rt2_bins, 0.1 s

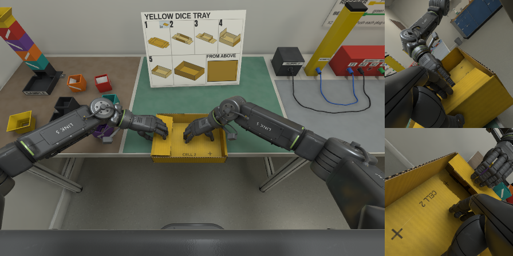R 457 -26 813, 1 2 -100, -6 100 2, 81, tips 13 -10 103, 18 89 104, 3 89 105, -11 90 102, -23 87 86. L 443 126 857, 0 -32 -95, 1 95 -32, 36, tips 14 -18 104, 17 -65 105, 4 -67 104, -10 -66 102, -23 -68 92. Base. Head 0 57. Camera 121 2 1425, 54 0 -84, 0 -100 0

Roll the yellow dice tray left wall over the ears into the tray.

0 128 128 128 128 128 128 0 128 128 128 128 128 128 128 128 128 128 128 128 128 128 128 129 128 125 139 128 128 134 128 128 128 128 128 128 128 128 128 128 128 128 128 128 128 128 128 128 128 128
